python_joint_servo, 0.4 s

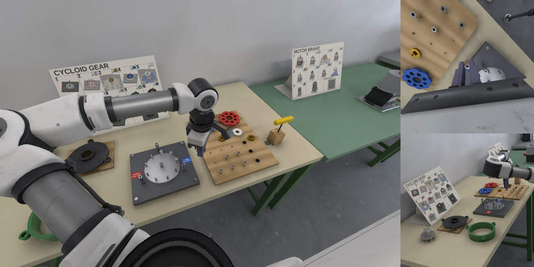R joints -43 108 82 129 71 85 44, 568 -149 94, 0 0 -100, -77 64 0, 11. Torso joints 605. Base. Camera 246 -27 535, 66 -24 -72, -34 -94 0
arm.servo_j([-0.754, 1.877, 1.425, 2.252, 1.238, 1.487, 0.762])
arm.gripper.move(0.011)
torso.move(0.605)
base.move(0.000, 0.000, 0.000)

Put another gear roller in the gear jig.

arm.servo_j([-1.008, 1.824, 1.407, 2.324, 1.268, 1.518, 0.940])
arm.gripper.move(0.000)
